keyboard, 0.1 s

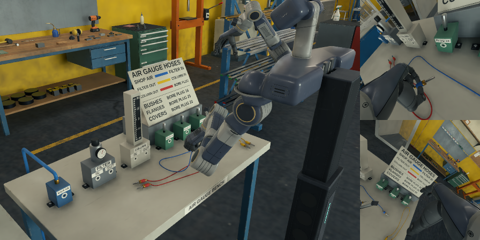R 225 360 1482, 0 100 0, -75 0 67, 96, tips 15 -12 123, 21 106 124, 4 106 125, -13 107 122, -28 104 102. L 82 792 1312, 7 99 13, 98 -10 20, 0, tips 18 -36 105, 18 -58 107, 6 -45 63, -10 -43 56, -22 -41 51. Base. Camera 850, 1 43 90, 100 -1 0

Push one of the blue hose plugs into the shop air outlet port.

L> a5 r1 s5 q3 x1
